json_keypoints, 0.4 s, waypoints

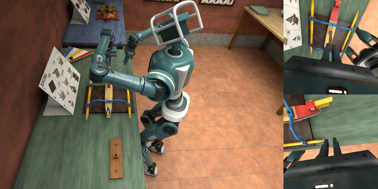R 401 -186 153, 23 14 -96, 51 -86 0, 15. L 426 51 283, 0 0 -100, -90 -44 0, 9. Base. Camera -71 985 1062, 18 -69 -70, -94 -34 9
{"right": {"points": [373.1, -201.9, 268.5, 391.9, -170.7, 152.9, 409.7, -200.6, 152.9]}, "left": {"points": [425.7, 50.9, 402.9, 412.6, 44.4, 283.0, 438.5, 57.0, 282.9]}, "base": [0.0, 0.0, 0.000]}

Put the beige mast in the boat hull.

{"right": {"points": [373.2, -201.9, 268.4, 392.0, -170.6, 152.8, 409.9, -200.5, 152.8]}, "left": {"points": [425.6, 50.9, 396.7, 416.5, 46.3, 276.7, 434.6, 55.1, 276.7]}}
